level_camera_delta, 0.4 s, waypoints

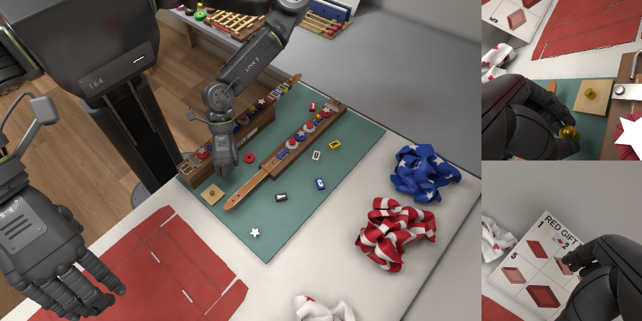R -199 322 91, 0 100 0, 67 0 -74, 81, tips 13 -10 103, 18 89 104, 3 89 105, -11 90 102, -24 88 86. L -108 662 414, 0 100 0, -6 0 100, 9, tips 13 -29 105, 20 -52 106, 6 -51 106, -8 -34 50, -18 -34 45. Base. Camera 723, -8 83 55, 100 9 0

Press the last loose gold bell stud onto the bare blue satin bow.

R500500501500500500500 L597468532500480500491t501491498i499504499m500505498r500499499l500499499 B500500500
